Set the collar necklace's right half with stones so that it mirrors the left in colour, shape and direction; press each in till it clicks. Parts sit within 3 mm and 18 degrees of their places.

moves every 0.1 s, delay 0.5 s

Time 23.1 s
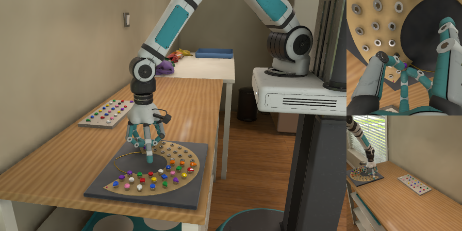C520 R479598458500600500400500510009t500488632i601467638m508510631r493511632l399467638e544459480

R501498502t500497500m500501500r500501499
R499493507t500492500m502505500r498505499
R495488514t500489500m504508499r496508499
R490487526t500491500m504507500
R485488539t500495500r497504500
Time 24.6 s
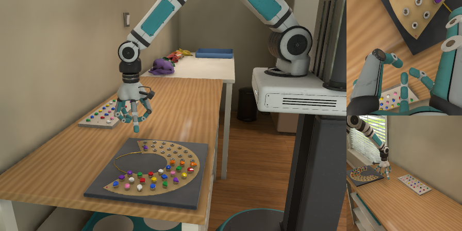C520 R463590498500600499400500510022t500481633i612463629m511515633r489515633l387463629e539460501

R479506554
R483507544
R489509530
R494509517
R498506507
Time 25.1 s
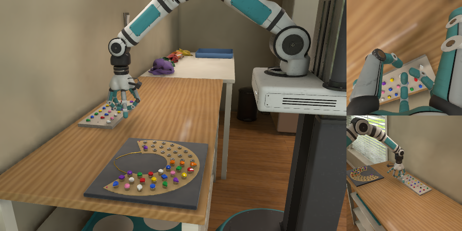C520 R450591529500600499400500510022t500481633i612463629m511515633r489515633l387463629e532469514

R500503503
R500500502
hold
hold
hold
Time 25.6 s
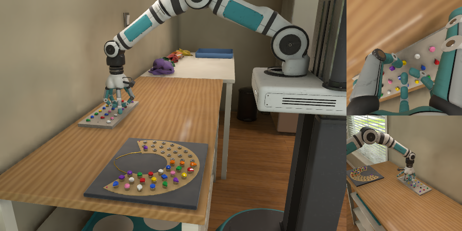C520 R442595549500600499400500510022t500481633i612463629m511515633r489515633l387463629e527482524

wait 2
R501506500
R500513499
R500515499
R501513500
R502507500
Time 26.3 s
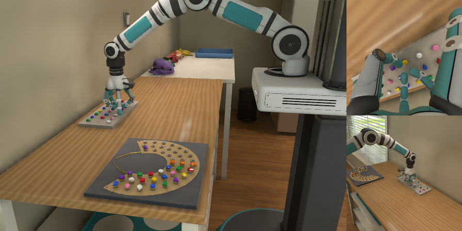C520 R442596550500600500400500510022t500481633i612463629m511515633r489515633l387463629e527483524

hold
R501499500
Rt500502500m499498500r501499500
Rt500505500m497496500r503496500
Rt500505500m497496500
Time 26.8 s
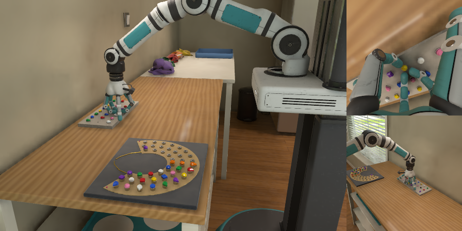C520 R441603550500600500400500510022t500481633i612463629m511515633r489515633l387463629e525487525

Rt500505500m496496500r503496500
Rt500502499m498498499r501498499
Rt500507494i496501503m496494494r504494495l502501502
Rt500512490i494502505m493490490r507491491l505502505
R501498501i494502505l507502506
R501496501i494502505m494491493l507502506
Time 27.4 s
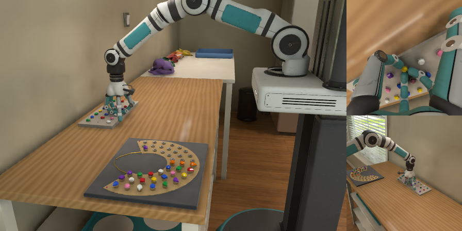C520 R441603550500600500400500510013t500486633i612463629m509512633r491512633l387463629e525487525

R501492500i494502505l506502505
R501489500i494502504l506502505
R501486500t500510492i494502504
R501484500i494502504r506492493l503501502
R501489500i493502504
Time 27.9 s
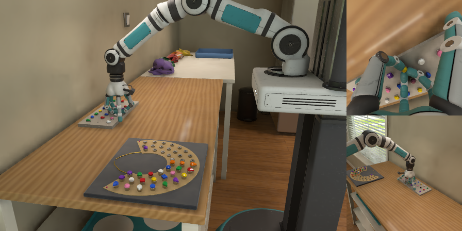C520 R441603550500600500400500510010t500488631i607465633m507511632r492511632l392465633e525487525

Rt500510493i493502504l501500501
Ri493502504l502501501
Rm495492493
R502498500t500509493r506493494l502501501
R504494496500498500500l504501502
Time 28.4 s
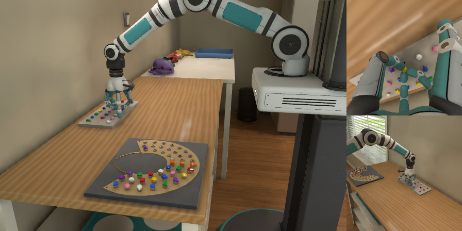C520 R441597550500600500400500510009t500488632i599468640m507511632r492511632l400467640e526483524

R508490489500495500500m495492494l504501502
R515489478500491500500l504501502
R522490467500489500500t500508494l504501502
R528491457500488500500r505494494
R533493450500488500500l503501501
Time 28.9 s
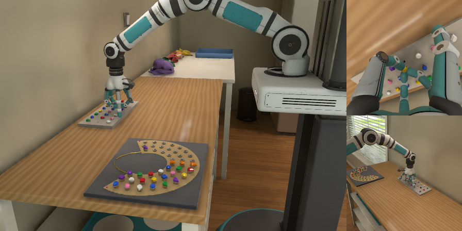C520 R441596550500600500400500510009t500488632i590471645m507511632r492511632l403469641e527483524

R535494447500488500500
R535495447499487500500
R535496448499487499500
R535497448500488499500
R534499448500488500500
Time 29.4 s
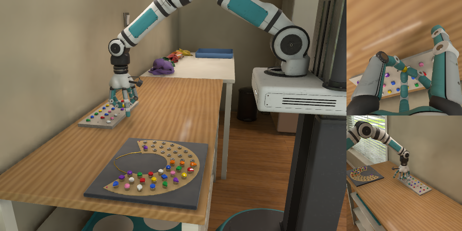C520 R450592536500600500400500493009t500488632i590471645m508511632r492511632l408470644e532470517

R535500448499488500500
R535500448499487499500
R535501448499487499500
R534503448499488500500
R534504449499488500500
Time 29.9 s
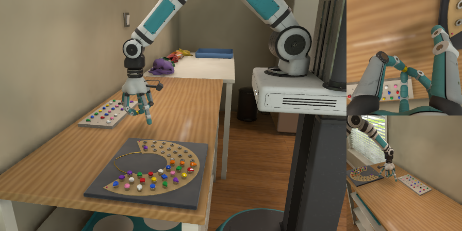C520 R469590507500600500405500470009t500488632i590471645m508511632r492511632l410471645e543457503

R530505455499488499500
R525505463499488499500
R517506476499491500500
R510507487500494500500
R504505494
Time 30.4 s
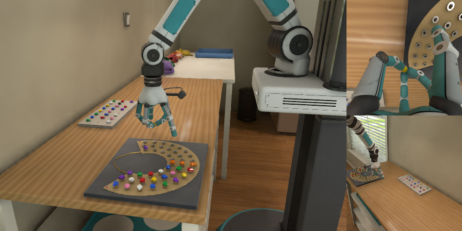C520 R489591475499600500415500447009t500488632i590471645m508510632r492511632l410471645e553449488

R502502497499499500500
R502500499
hold
hold
hold
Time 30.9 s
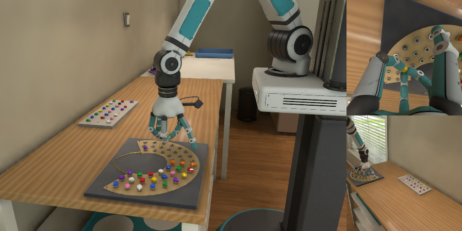C520 R498595460500600500425500433009t500488632i590471645m508510632r492511632l410471645e554450482

hold
R501505501t500506496i499501500m497494496r504496497l501500501
R501511501t500504497m497496497r504497498
R501512500t500503497m498496497r503498498
R501509500t500503498m498497497r502499498
R501507501t500502498i502499499m498498498l499500499
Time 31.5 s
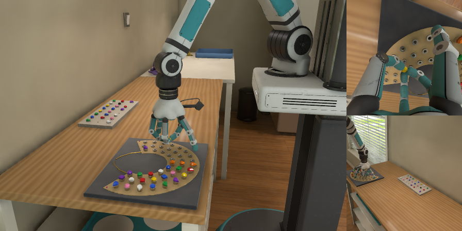C520 R499595459500600500426500433009t500488632i590471645m508510632r492511632l410471645e554450482

R501506501i503499499r502499499l497499498
R501506501i504498498m499498498l496499498
R502507501t500502499i505498498l494499497
R502507501i506498497r501499499l494499497
Ri506498497m498498499l495499498
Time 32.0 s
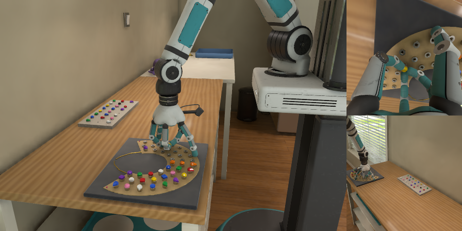C520 R498601459500600499426500433010t500487632i590471645m508511632r492511632l411471645e551453480

R503502500i506498496m498499499l496499498
R504498500t500502499i507498496
R503495501l498500498
R502492501
R501490501i502500499
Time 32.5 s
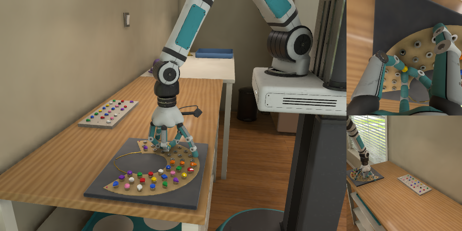C520 R498602459502600498426500433011t500487632i593470643m509510632r493511632l404468642e549454480

R501490501r500498499
R501492501l499500500
Rt500502501i513496490m499499501r501498501l487496490
Rt500503501m498497501r503497501
R500498500t500504501m497497501
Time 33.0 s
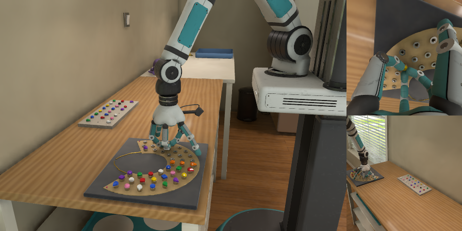C520 R499599459500600499426500433008t500489631i600468639m508510632r493511632l400468639e552452481

Rt500504501m497496500r504496500
R501499501t500504500m495495501r505495501
R501498502m495496501r505495501
R496494505t500499500m497500500r502499500
R490490509t500492499m502506498r498506498
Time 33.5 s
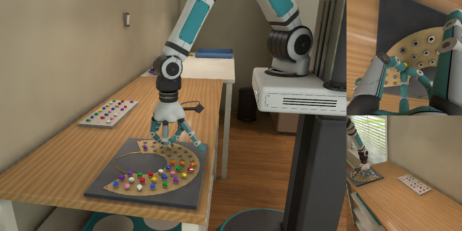C520 R499597459500600500426500433003t500492632i612464630m507508633r493508633l388464630e553451481

R480489516t500489499m506511499r495510496
R471490524t500490499m506510500
R460491532m503505498
R453492537
R451493539
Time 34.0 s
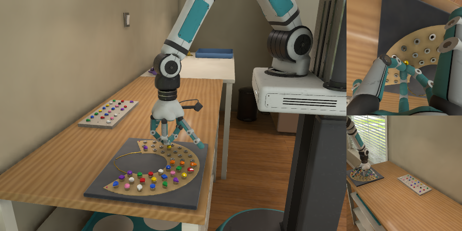C520 R497596460500600499426500433001t500492634i613464629m506506636r494506636l387464629e553451482

R451494539
R451495539
R451497539
R451498539
R451499539
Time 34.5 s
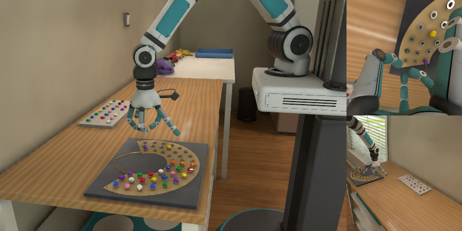C520 R477591476500600499426500433021t500481633i613464629m511515633r489515633l387464629e547454489

R451500539
R453501539
R458502535
R462502530
R466502526
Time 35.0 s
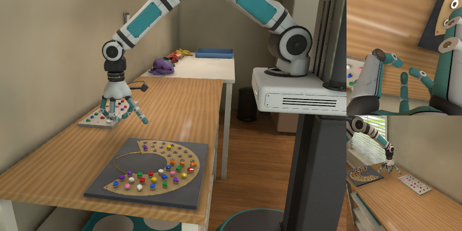C520 R450590497501600499426500433022t500481633i613464629m511515633r489515633l387464629e534466498

R473503521501499501500
R479503517
R481503515500500501500
R485505513500500502500
R490508510500500503500
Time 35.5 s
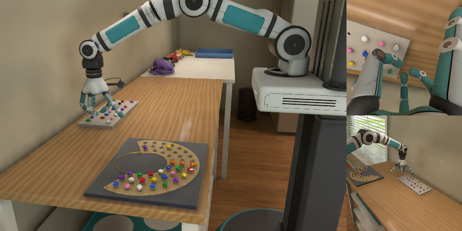C520 R426591515501600499426500433022t500481633i613464629m511515633r489515633l387464629e521488507

R495505506500500503500
R498503503500500503500
R500500502
R501499501
hold
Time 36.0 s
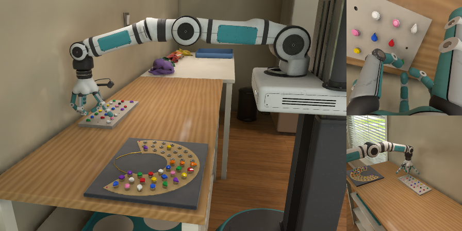C520 R415594524500600500426500432022t500481633i613464629m511515633r489515633l387464629e515511511

hold
hold
hold
hold
hold
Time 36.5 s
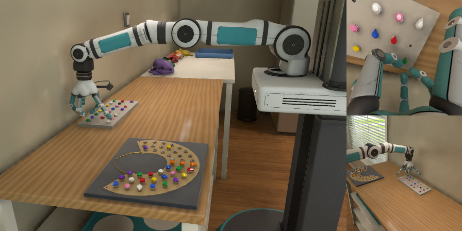C520 R413596525497600500426497433022t500481633i613464629m511515633r489515633l387464629e515514512

R503499500
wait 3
R501507501
R501514501
R502517501
R502514501
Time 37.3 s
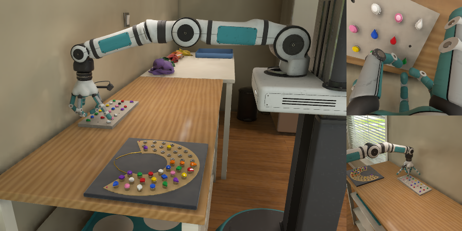C520 R414596525497600500426497432022t500481633i613464629m511515633r489515633l387464629e515513512

R502508501
hold
hold
R502499500t500502500m499499500r501498500
Rt500505500m497496500r503496500
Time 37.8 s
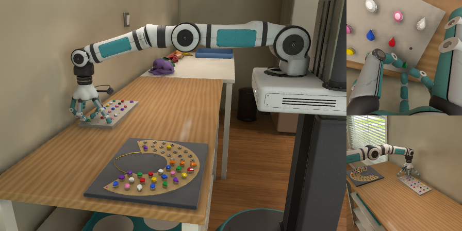C520 R413601525497600500426498432022t500481633i613464629m511515633r489515633l387464629e515518512

Rr503496500
Rt500505500m497496500r503496500
Rt500503498m498498498r502497498l501500501
Rt500508494i497501502m495493494r505493494l505501504
Rt500512490i494502505m492490490r508490490l506502505
R502497501i494502505m493491492l506502505
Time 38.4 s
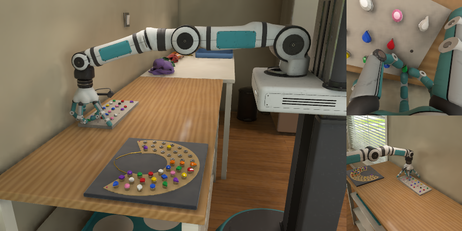C520 R413603525497600500426497432016t500484632i613464629m510513633r490513633l387464629e515519512

R502495501i494502505m493491492l506502505
R502492501i494501505l506502505
R502489500i494501505m494491493r507491492l506502504
R502484500t500511492i494502504l506502504
R502481500i495502504r507492492l506502504
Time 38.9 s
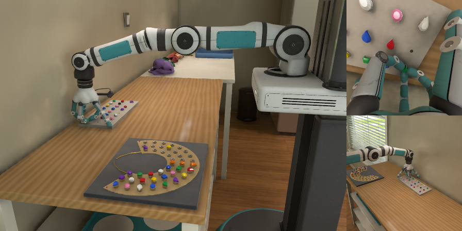C520 R413603525497600500426497432009t500488631i609465632m507510632r492510632l392465633e515519512

R502486501t500510492m494492493l507502504
Ri497501502r507492493l507502504
Rt500509493i500499500m495492494r507493493l506502503
Ri501499499l505502502
R503498500i501500499m495493494
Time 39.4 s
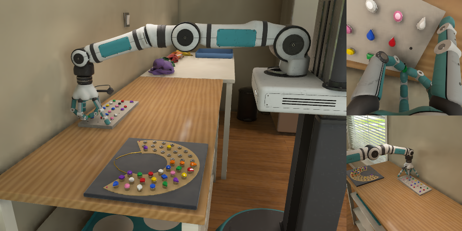C520 R413599525497600500426497433009t500488632i601467639m507510632r492510632l400468639e515516512

R508495497500498498500t500508494r506493494
R512491493500495497500i498501501
R517491489500492498500i496501502r506494494
R521493487500492499500i496501502
R523494487500492499500i496501502
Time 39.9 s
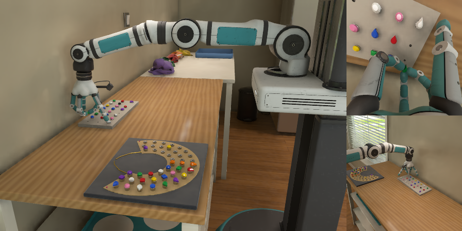C520 R413595525497600500426497432009t500488632i599468641m507510632r492510632l410471645e515513512

R526495485500491500500i496501502m496493495
R533495479500490500500
R540494475500489500500i497501501
R545495471499488499500
R552496467499486499500i498501501
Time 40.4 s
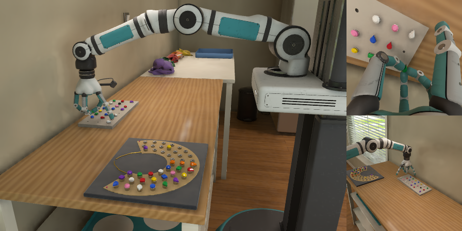C520 R420593521500600500433500426009t500488632i595469642m507510632r492510632l411471645e517500510

R556497465500485499500
R557497464500485499500
R557498463500485499500
R557499463500484500500
R556501464499484500500
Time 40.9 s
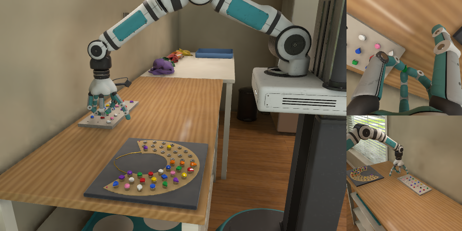C520 R438591508500600500449500414009t500488632i590470644m508510632r492510632l411471645e527476504

R556502464499485499500
R556502464500485499500
R556503464500485499500
R552504467499485499500
R544505472499485499500
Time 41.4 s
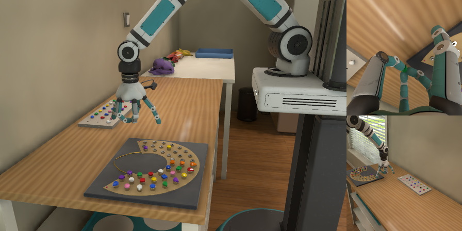C520 R468590488499600500476500403009t500488632i589471645m508510632r492510632l411471645e543457495

R532506480500487499500
R520507488500491500500
R510506494499495500500m495494495
R506503498
hold
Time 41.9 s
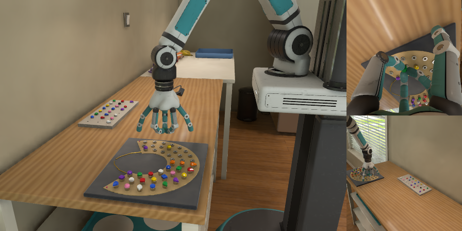C520 R500592467500600500507500400009t500488632i589471645m508510632r492510632l411471645e558447485

R502499500r506495495
R501499500500499500500
hold
R500499501500500500500
R501499501
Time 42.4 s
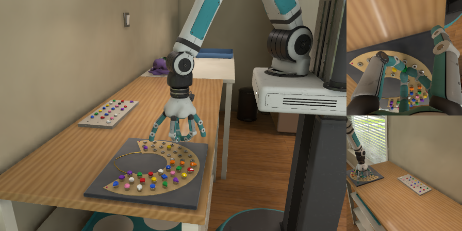C520 R508595462500600500519500402009t500488632i589471645m508510632r492510632l411471645e559447483

hold
hold
hold
hold
hold
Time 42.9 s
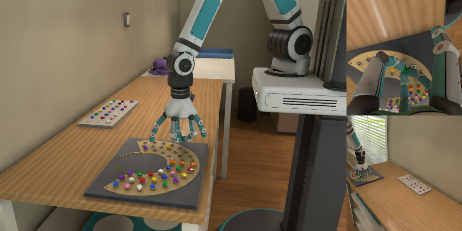C520 R507595462500600500520500402009t500488632i589471645m508510632r492510632l411471645e559447483

R500500501
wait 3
R500505500t500506495m496495496r506496496
R499511500t500505496m497496496r505497496
R500512500t500504497m497497497r504498497
R501509501t500503498m498498498r503498498
R501507501t500502498r503499498
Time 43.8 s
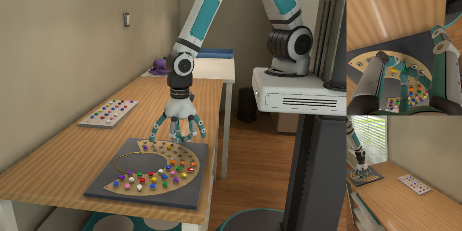C520 R507595462500600500520500402009t500488632i589471645m508510632r492510632l411471645e558447483

R502507501i502499499m498499499r502499499l500499501
R502507501t500502499i504499498l501499501
R502507501t500501499i504499498l500498500
Ri505498497l499498499
Ri506498497r501498499l498498499
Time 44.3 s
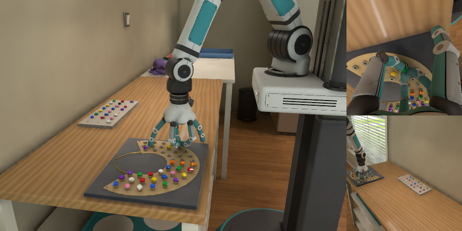C520 R507600461499600500520500402009t500488632i589471645m508510632r493511632l408471643e555450481

R502503502i507498496l498498499
R502499502t500501500i508498496m499499499l497498498
R501496501
R501493501
R501490501i501500499l498499499
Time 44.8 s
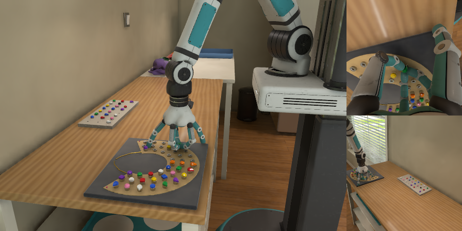C520 R507601461500600501520501402010t500487631i592470644m508510632r493511632l404469641e554451480

R501490501i501500499
R501492501l499500499
hold
R501498501
hold
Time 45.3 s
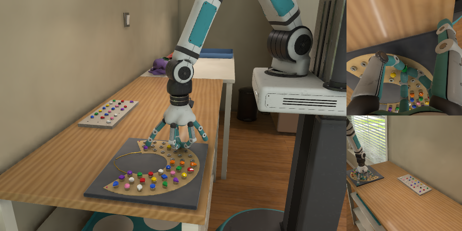C520 R507600461500600500520500402010t500487632i600468640m508510632r492511633l401468640e556449481

hold
hold
hold
hold
hold
hold
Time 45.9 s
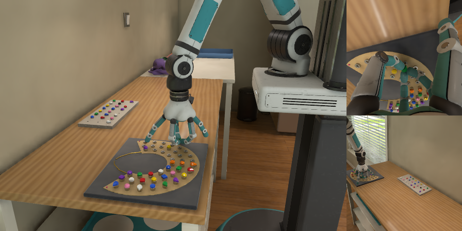C520 R507597461500600500520500402010t500487632i601467639m508510632r492511633l399467638e557448482

hold
R502502500
R502505499
R502506500
R501506500
R501506501
R501506501
R501506501
R501505500
R501504500
Rt500502498i501500499m499500500r501500499
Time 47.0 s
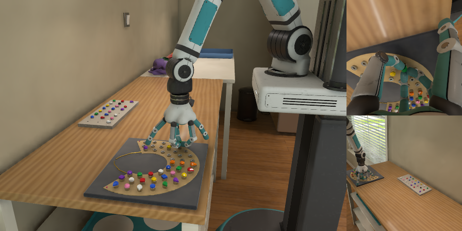C520 R507600461500600500520500402010t500487632i601467639m508510632r492511633l399467638e555450481

hold
hold
hold
R501499501
R501495501
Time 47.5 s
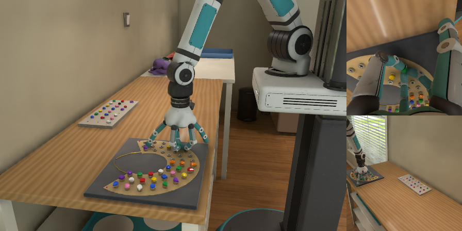C520 R507602461499600500519500402010t500487632i601467639m508510631r492510632l399467638e554451480

R501493501
R501491501
R501490500t500501500r501499500l499500500
R501490500t500500501m499499499r501498500
R501492501
R501495501t500499502i511496491m500500501r500500501l489496491
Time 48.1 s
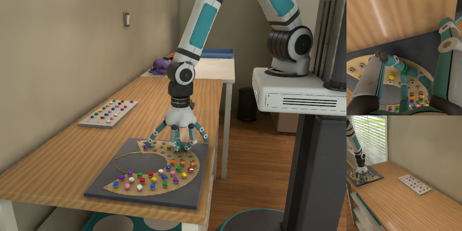C520 R507602461500600500520500402011t500487631i601467638m508511632r492511632l399467638e555450481

Rt500503502m498497501r502497501
Rt500504501i509497493m497497501r503496501
Rt500505500m497496500r503496500
Rt500505499m496495500r505495501
R500498502t500498500m499501499r500502499
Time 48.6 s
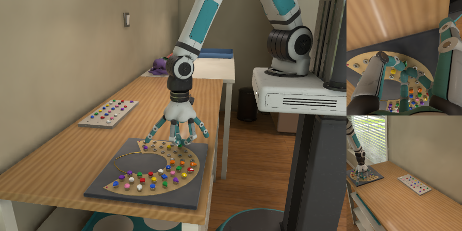C520 R507597461500600500520500402008t500488631i602467638m507510632r493509632l398467638e557448482

R497494506500498500500t500493500m501504498r498505498
R491489512500496500500t500490500m504508499r496508497
R482488523500493500500t500491500m504507499r496508499
R473490533500491500500m503505500
R464492544500490500500
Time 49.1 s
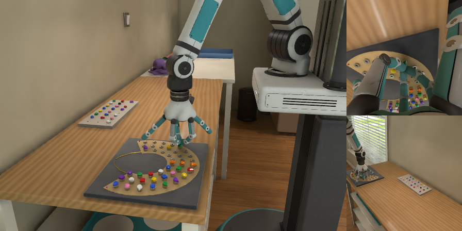C520 R507597461500600500520500402000t500493633i613463629m507506635r494506635l387463629e557448482

R458492551500489500500
R456493554500489501500
R456495554501490501500
R455496554501490501500
R455497554501490500500
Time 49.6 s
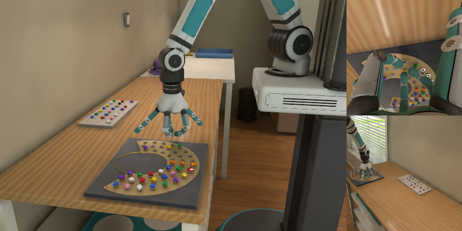C520 R498593473501600500531499405020t500481633i613464629m511514633r490515633l387463629e555448490

R456498554500490500500
R456500554500489501500
R456501554501489501500
R456502554501490501500
R455503554500490501500
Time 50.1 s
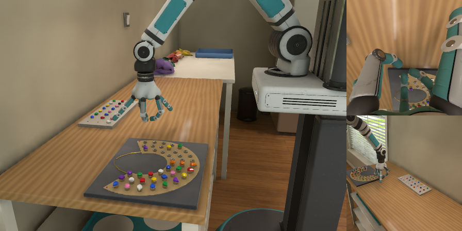C520 R476590499501600499547499412022t500481633i613464629m511515633r489515633l387463629e546454500

R456505552500490501500
R462506546501490501500
R469507538501490501500
R479508525500492501500
R489508514500495501500
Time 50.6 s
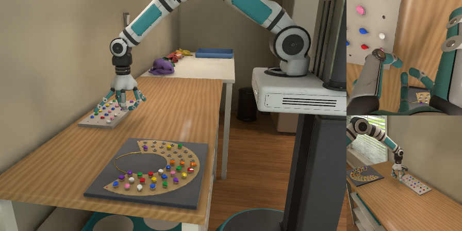C520 R451591528501600500564499423022t500481633i613464629m511515633r489515633l387463629e533469513

R495505506
R498502503
R500501501
hold
hold
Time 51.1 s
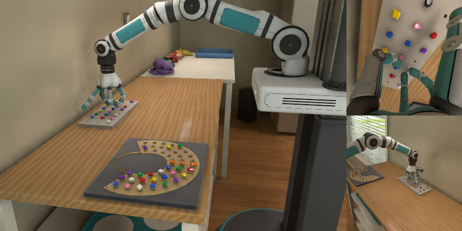C520 R432595551501600499577499437022t500481633i613464629m511515633r489515633l387463629e522495525

hold
hold
hold
R500505500
R500512499
